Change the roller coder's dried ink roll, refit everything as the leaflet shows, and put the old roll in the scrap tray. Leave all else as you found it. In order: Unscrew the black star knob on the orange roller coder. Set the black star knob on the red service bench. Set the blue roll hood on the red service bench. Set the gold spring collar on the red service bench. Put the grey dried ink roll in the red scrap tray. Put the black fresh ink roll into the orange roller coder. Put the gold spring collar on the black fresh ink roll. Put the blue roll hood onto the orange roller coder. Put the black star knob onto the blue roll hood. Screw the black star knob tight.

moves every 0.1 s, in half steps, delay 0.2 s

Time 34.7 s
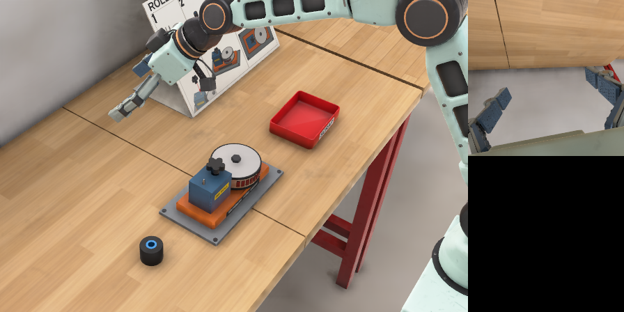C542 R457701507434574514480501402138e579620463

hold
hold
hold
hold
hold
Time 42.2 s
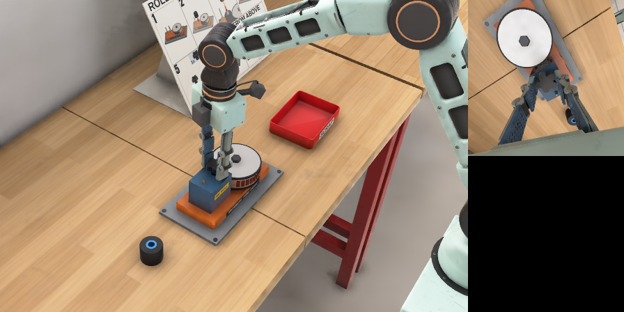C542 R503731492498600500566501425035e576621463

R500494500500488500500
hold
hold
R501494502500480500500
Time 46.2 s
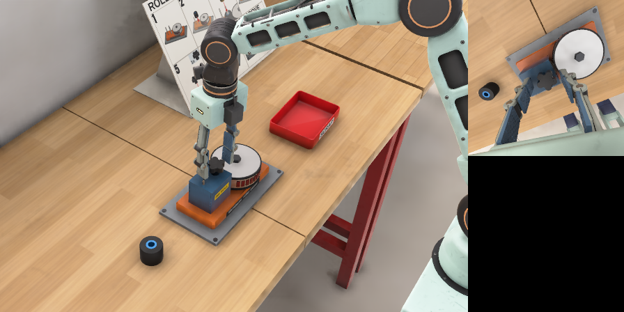C542 R503728491499600498589501546056e581622471

R500500500500604500500
R500500500502602499500
R500500500502602499500
R500500500500602500500
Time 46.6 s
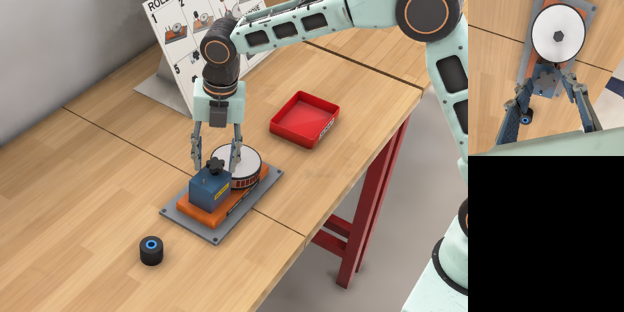C542 R503729492498600499598501479056e579621466

R500500500500602500500
R501498502500604500500
R500498500500604500500
R500500500500602500500
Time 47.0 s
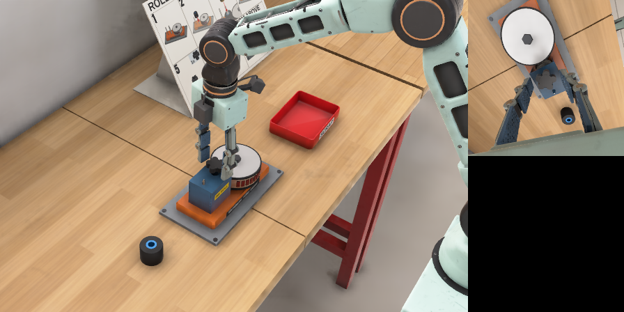C542 R503728492498600501545501411056e577620462

R500500500502602499500
R500500500502602499500
R500500500500602500500
R500500500500602500500
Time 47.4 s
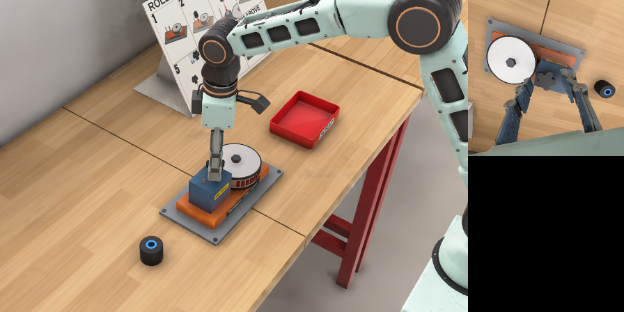C542 R503729492499600502478502402056e574620457

R500500500500602500500
R500500500500602500500
R500500500500602500500
R500500500500602500500
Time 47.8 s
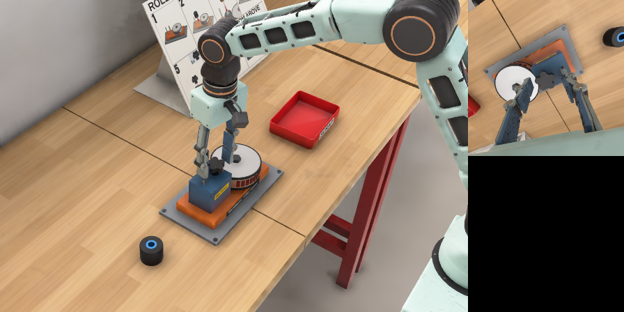C542 R504729492501600502416502446056e572620453

R500500500500604500500
R500500500500604500500
R500500500502602499500
R500500500502602499500
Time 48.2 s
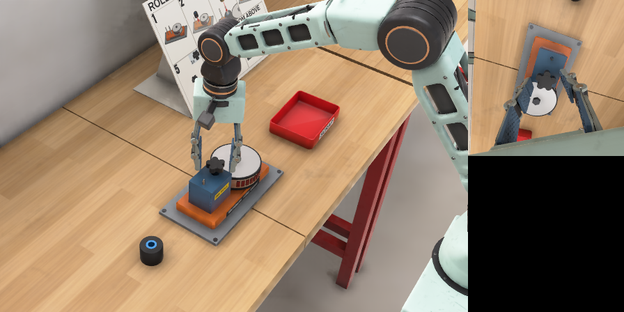C542 R504728492502600500405502531056e570621448

R500500500500602500500
R500500500500602500500e484508472
R500500500500602500500
R499500498502604499500
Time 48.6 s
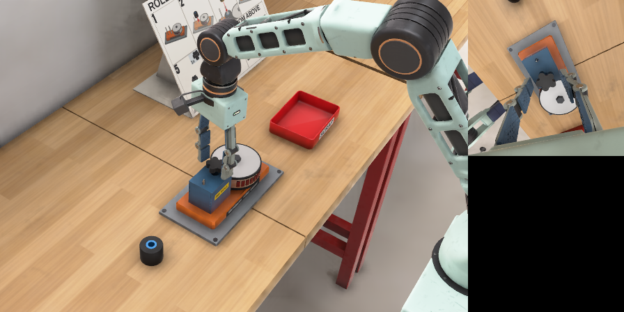C542 R504728492502600499454502589056e567622443

R500502500502604499500
R500500500500598500500
R500500500500580500500
R500500500500558500492
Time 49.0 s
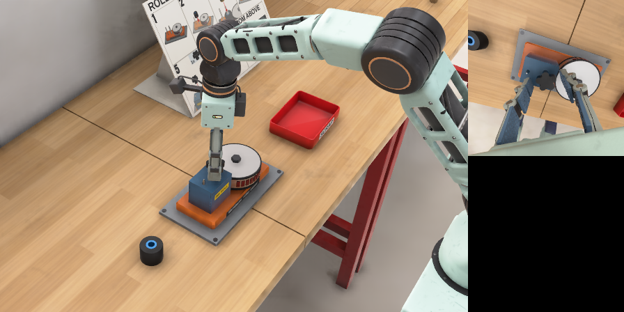C542 R503728491501600498520502598056e564624438

R499504498500532500500
R499508498
R499506498
hold
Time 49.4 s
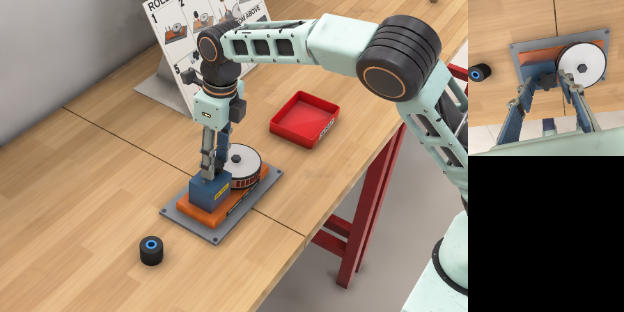C542 R503729491501600497547502588048e562625436

hold
hold
R501502502500500500496
R504502502500500500460
R503500500500500500460
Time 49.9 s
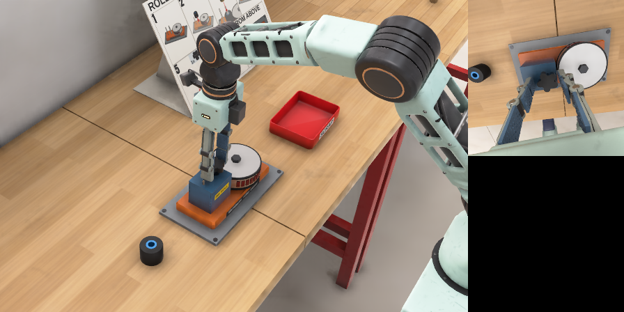C542 R503730491501600498546502589048e562625436

R502498499500500500460
hold
R500498500500496500500
R500498500500482500500
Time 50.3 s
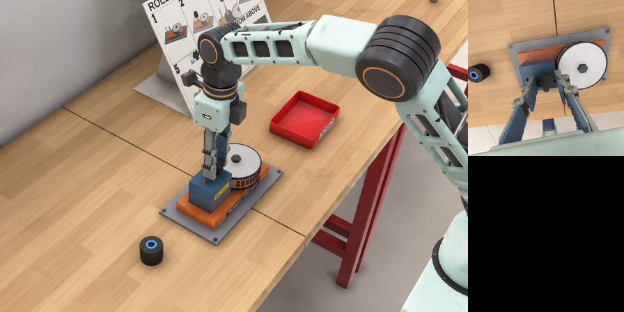C542 R503730491501600497546502589035e562625436

R500498500500464500500
R502498499500444500500
R502498499500428500500
R502498499500420500500
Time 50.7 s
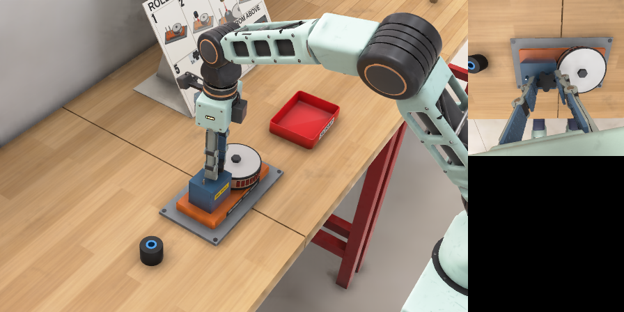C542 R504730491502600498515502599035e563624438

R502498499500418500500
R500496500500418500500
R500496500500418500500
R502496499500418500500
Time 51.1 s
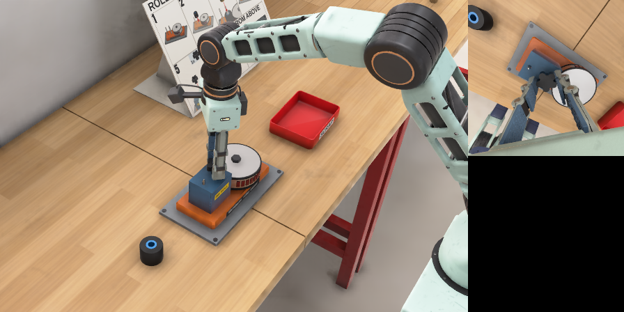C542 R504730491502600499462502592035e566623442

R502496499498418501500
R502496499498420501500
R502496499498420501500
R502496499498420501500
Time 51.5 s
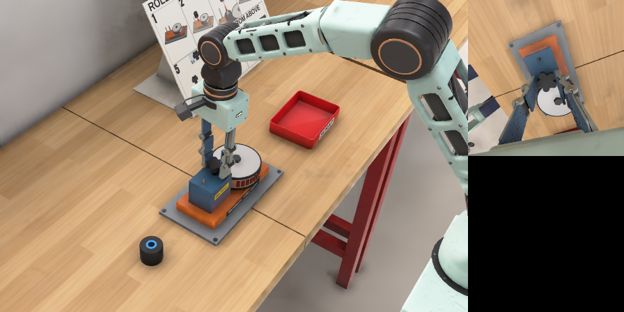C542 R504730492503600501415502553035e568621446

R502496499498418501500
R502494499498418501500
R502494499498418501500
R502494499497418500500
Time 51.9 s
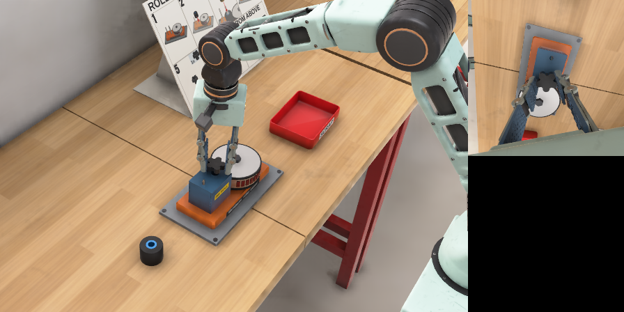C542 R504730492502600502400502493035e571620449

R502494499497420500500
R502494499499420498500
R502494499499420498500
R502494499499420498500
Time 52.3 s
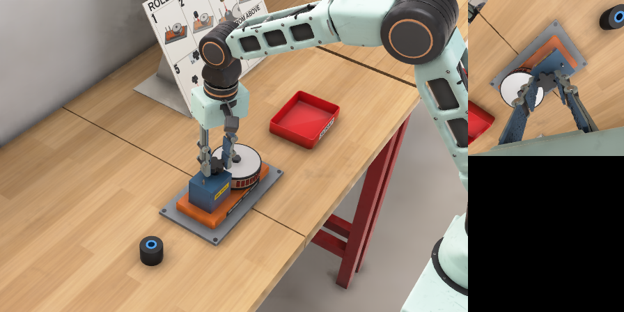C542 R504730493501600502423502437035e573620453

R502494499499418498500
R502494499499418498500
R502492499499420498500
R500492500499420498500
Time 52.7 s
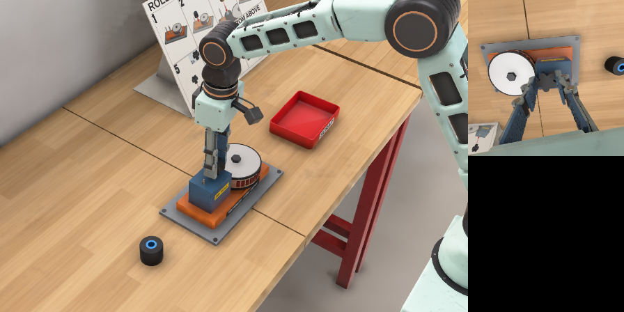C542 R504730493499600502474502403035e574620457

R500492500499418498500
R500492500499418498500
R502492499499420498500
R500492500499420498500
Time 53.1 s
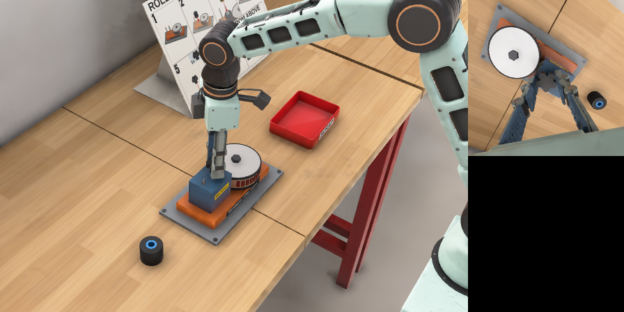C542 R503730493498600501535502406035e576620460

R500492500499418498500
R500492500499418498500
R500492500499420498500
R500490500499418498500
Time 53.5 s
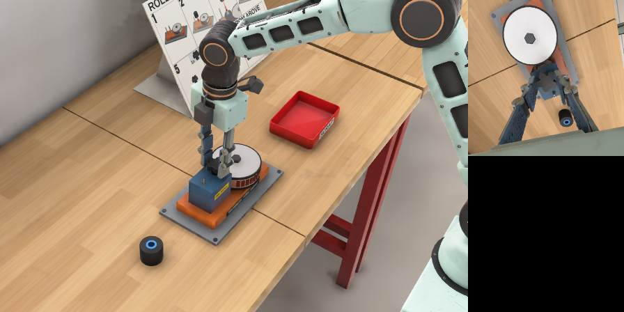C542 R503730492498600500587502450035e578621464

R500490500499418498500
R500490500499420498500
R500490500499418498500
R500490500499418498500
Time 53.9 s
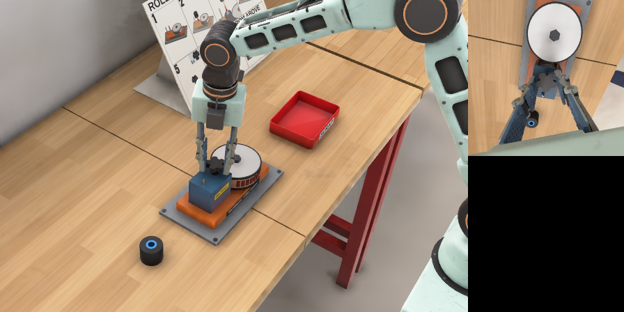C542 R503730492498600499600502510035e579621468

R500490500499418498500
R500490500500420500500
R499490498500422500500
R499490498500436500500
